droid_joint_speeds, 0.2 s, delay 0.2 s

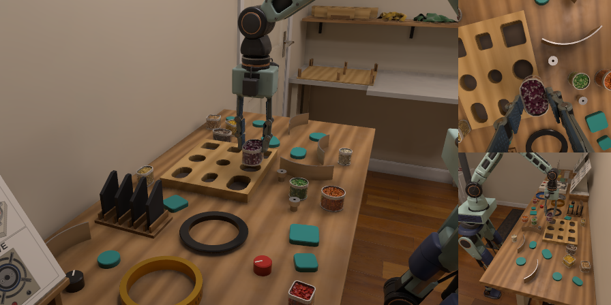R joints -24 36 -28 93 19 56 84, 558 36 125, 0 -1 -100, -100 6 0, 47. Torso joints 406. Base. Camera 387 924 496, 23 -88 -41, -97 -26 0

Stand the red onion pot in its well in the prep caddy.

[-0.01, 0.10, 0.02, -0.17, 0.03, 0.09, 0.10, 0.70, 0.000, 0.000, 0.000, 0.00]
